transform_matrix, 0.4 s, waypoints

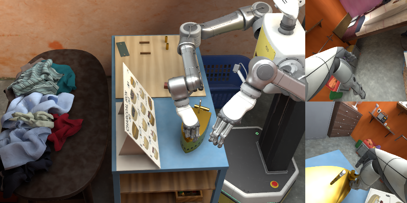R 499 320 111, -2 3 -100, -38 92 4, 32, tips 13 17 134, 16 84 135, 7 47 80, -11 43 71. L 460 603 467, 0 0 -100, -77 -64 0, 104, tips 9 10 133, 25 -112 135, 7 -113 135, -11 -113 131. Base. Camera 797 1433 1446, -8 -70 -71, -100 8 3
right matrix: -0.925 -0.380 -0.022 0.499 -0.381 0.924 0.035 0.320 0.008 0.041 -0.999 0.111; gripper: 0.032; thumb: 0.013 0.017 0.134; index: 0.016 0.084 0.135; middle: 0.007 0.047 0.080; ring: -0.011 0.043 0.071
left matrix: 0.639 -0.769 -0.004 0.460 -0.769 -0.639 0.001 0.603 -0.003 0.002 -1.000 0.467; gripper: 0.104; thumb: 0.009 0.010 0.133; index: 0.025 -0.112 0.135; middle: 0.007 -0.113 0.135; ring: -0.011 -0.113 0.131
base: 0.000 0.000 0.000

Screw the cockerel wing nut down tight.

right matrix: -0.942 -0.336 -0.005 0.491 -0.336 0.942 0.003 0.328 0.004 0.005 -1.000 0.115; gripper: 0.033; thumb: 0.013 0.018 0.134; middle: 0.006 0.047 0.081
left matrix: 0.639 -0.769 -0.004 0.460 -0.769 -0.639 0.001 0.602 -0.003 0.002 -1.000 0.467
base: 0.001 0.000 0.001
